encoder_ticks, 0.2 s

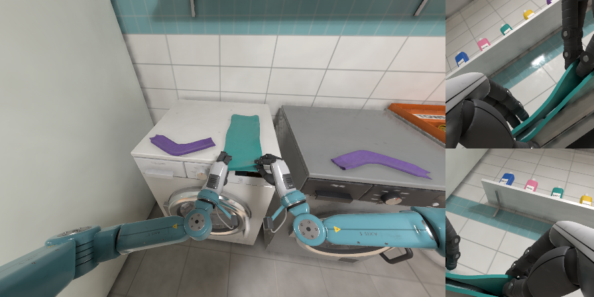R joints 90 39 -119 115 -56 -71 141, 574 -56 33, 75 54 -39, 46 0 89, 0, tips 14 36 126, 21 51 126, 3 50 127. L joints 46 28 -72 110 -62 -64 97, 580 50 3, 88 -18 -43, -44 0 -90, 29, tips 15 -25 124, 21 -69 125, 5 -69 125. Torso joints 185. Base. Head 9 40. Camera 207 13 396, 76 11 -65, 15 -99 0
3070,2493,695,3356,1415,1243,3649,0,14,36,126,21,51,126,3,50,127,2574,2372,1224,3304,1340,1320,3151,29,15,-25,124,21,-69,125,5,-69,125,185,0,0,2048,2145,2505

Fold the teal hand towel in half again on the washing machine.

3071,2500,695,3358,1413,1247,3655,0,16,54,120,21,40,122,4,43,123,2574,2372,1224,3304,1340,1320,3151,29,15,-25,124,21,-69,125,4,-69,125,185,0,0,2048,2144,2505
